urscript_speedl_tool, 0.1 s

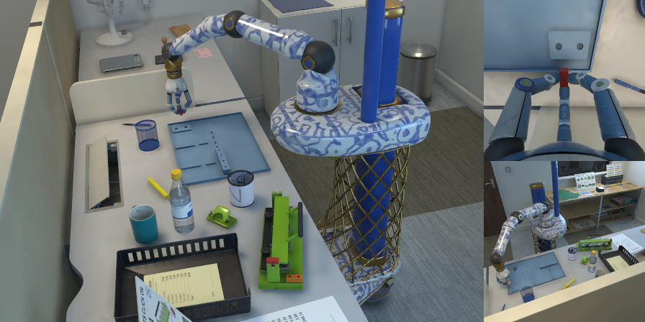R -320 1033 2029, 1 100 0, -96 1 29, 13, tips 0 -15 146, 12 7 146, -13 8 146. Base. Camera 1106, -3 54 84, 100 6 0

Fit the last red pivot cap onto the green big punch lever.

speedl(in_tool([0.006, -0.008, -0.038, 0.00, 0.00, 0.00]), a=5)
rq_move(255)
set_thumb([0.000, 0.000, 0.000])
set_index([0.000, 0.000, 0.000])
set_middle([0.000, 0.000, 0.000])
set_base([0.000, 0.000, 0.00])
